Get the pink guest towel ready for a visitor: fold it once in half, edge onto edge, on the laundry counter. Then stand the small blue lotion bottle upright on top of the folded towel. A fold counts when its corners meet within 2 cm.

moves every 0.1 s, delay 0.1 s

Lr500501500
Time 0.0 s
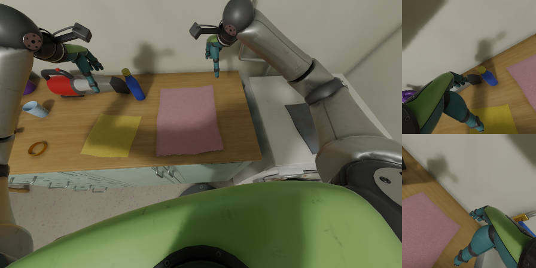C564 R512590372500600499474501597096t515488623i521606624m504606625r487607622l472604602e592576320 L410582347500600500526500403096t515512623i521394624m504394625r487393622l472396602e373578263

R500503503t500506501i500494501m500494500r500494500l500496502 L506502503t500494501i500506501m500506500r500506500l500504502
R500507507500501500500t500511501i500489501m500488500r500488500l500491504 L516504508500501500500t500489501i500511501m500512500r500512500l500509504
R500512511t500511501i500488501m500488500r500488500 L527507514t500488501i500512501m500512500r500512500
R500516514500502500500t500512500i500488500m500488500r500488500 L536510518500502500500t500488500i500512500m500512500r500512500
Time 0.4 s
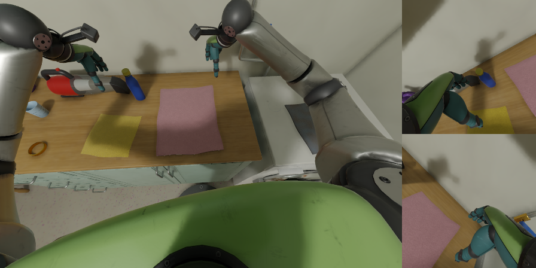C564 R512592374501600499475501597086t515496624i521596626m504598625r488598622l472598605e592576320 L414584350500600500525500403086t515504624i521404626m504403625r487402622l472402605e375578265

R499519516501503500500t500512500i500489500m500488500r500488500l501495503 L541512521500503500500t500488500i500511500m500512500r500512500l501505503
R499520516501503500500t500512500i500489500m500488500r500488500l501490503 L543513522501503500500t500488500i500511500m500512500r500512500l501510503
R499521516501503500500t500512500i500489500m500488500r500488500l501488502 L542514522501503500500t500488500i500511500m500512500r500512500l501512503
R500521516501504501500t500504500i500499500m500499500r500495500l500490501 L541517523501504500500t500496500i500501500m500501500r500505500l500510501
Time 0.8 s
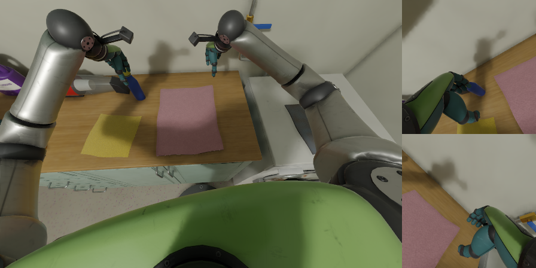C564 R512601382501600500479500598053t515512624i521580626m504581625r488581622l473586609e589580320 L434590360500600501521501402053t515487624i521420626m504419625r488419622l473414609e388582279

R500521515501504501500t501515498i500493499m500497499r500496500l500493500 L537521526500504500500t501486498i500507499m500503499r500504500l500508500
R500521514501504500500t500501500i500496500m500496500r500497500l500497500 L532526527500504500500t500499500i500504500m500504500r500503500l500503500
R499522514501504500500t500502500m500495500l500497500 L526531528501504500500t500498500m500505500l500503500e521507512
R499523513500503500500t500503500i500498500m500499500 L519536528501504500500t500496500i500503500m500501500
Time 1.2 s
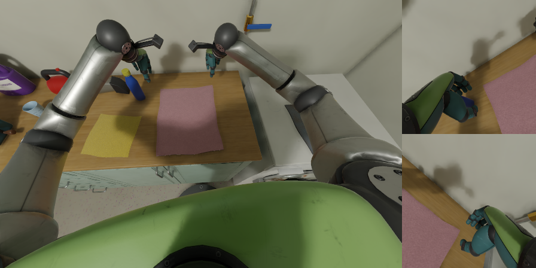C564 R511611388500600501485499599042t515519624i521575626m504576625r488576622l473579609e586583319 L448601371500600500515500401042t515481624i521425626m504424625r488424622l473421609e399585287

R500523511500503500500t501516497i500492498m500498499 L511538527501503500500t501483497i500509498m500503499
R500522509501503500500t500499500i500501500m500499500l500499500 L504539526501503500500t500501500i500499500m500501500
R499520507501503500500i500503501 L499536522t499507501
R499518505i500504501 L496532518501502500500i500495501
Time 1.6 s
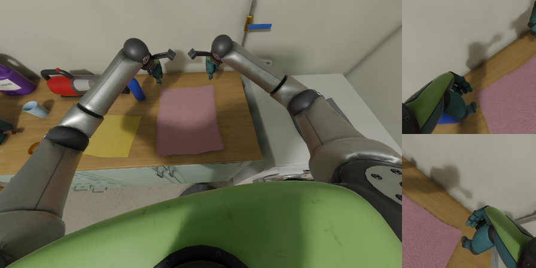C564 R511620392500600501490499599037t515522624i521574625m504575625r488576622l473578609e584587319 L451617382500600501511501401037t515477624i521426625m504425625r488424622l473422609e406589289

R500514503501501500500 L495524514
R500511501e501501499 L495518510
R500507501 L496512506
L498505502
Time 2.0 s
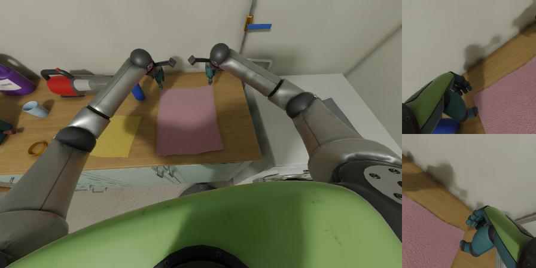C564 R511625393500600502491498600041t515519624i521575626m504575625r488576622l473578609e584588318 L449625387500600501509501400042t515481624i521425625m504425625r488424622l473422609e409591289

R500500500
hold
L500500500
R500506499500501501500 L500506500
R500516497 L500516499500501500500
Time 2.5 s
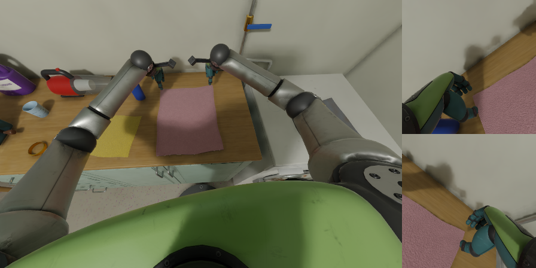C564 R511625393500600502490498600041t515519624i521575626m504575625r488576622l473578609e584588318 L449625387500600501509502400042t515481624i521425625m504425625r488424622l473422609e409591289

R500522497 L501522499
R499522497 L500522500
R499520498 L500520500
R500517499 L500516499
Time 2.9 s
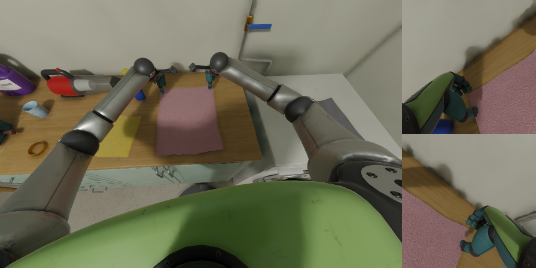C564 R511634392499600502491498600041t515519624i521575626m504575625r488576622l473578609e583593316 L449634387500600501508501400042t515481624i521425625m504425625r488424622l473422609e410595287

R500512500 L500511500
R500507500 L500507500
R500504500 L500505500
R500503500 L500504500
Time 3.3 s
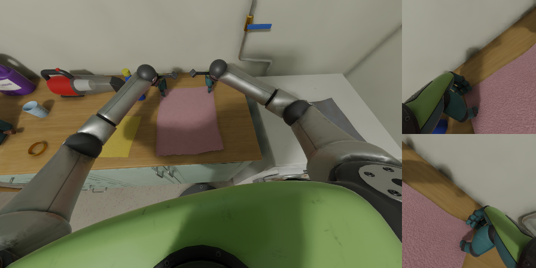C564 R511639392499600502491498600041t515519624i521575626m504575625r488576622l473578609e583594315 L450639387500600501508501400042t515481624i521425625m504425625r488424622l473422609e411596286

R500504500 L500503500
R500504500 L500503500
R500504500 L500504500
R500504500 L500505500
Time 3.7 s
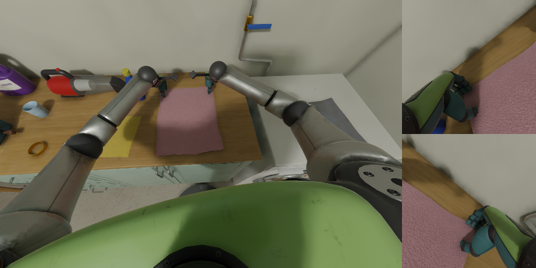C564 R511640392499600502491498600041t515519624i521575626m504575625r488576622l473578609e583595315 L450640387500600502508502400042t515481624i521425625m504425625r488424622l473422609e411597286

Lt501500500
R500502500499501500500
hold
R500501500500500500500
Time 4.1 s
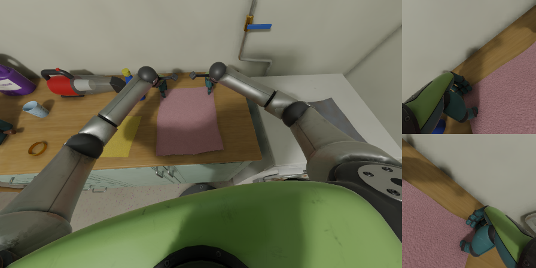C564 R511641392499600501492499600041t515519624i521575626m504575625r488576622l473578609e583595315 L450640387500600502508502400042t514482624i521425625m504425625r488424622l473422609e411597286

Li500499500
R500502501t500499501 Lm500499501
R500503501
R500503500 L500505500t502499500
R500504500i500501500
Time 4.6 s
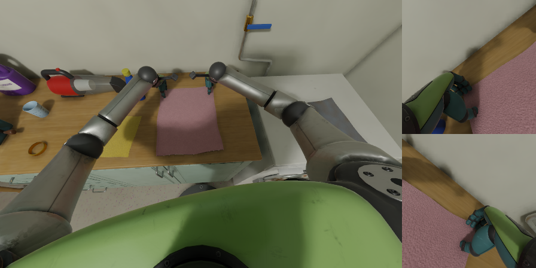C563 R511641392499600501492499600041t515519625i521575625m504575625r488576622l473578609e582595315 L450640387500600502508502400042t514482624i521425625m504425625r488424622l473422609e411597286

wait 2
Rt500504500i500497500m500497500r500496500l500496500 Lt501497500i500503500m500503500r500503500l500503500
Rt500506500i500495500m500495500r500495500l500495500 Lt501495500i500505500m500505500r500505500l500504500
Ri500495500r500495500l500495500 Lm500505500r500505500l500504500
Rt501507499i500495500m500495500r500495500l500495500 Li500505500m500505500r500505500l500504500
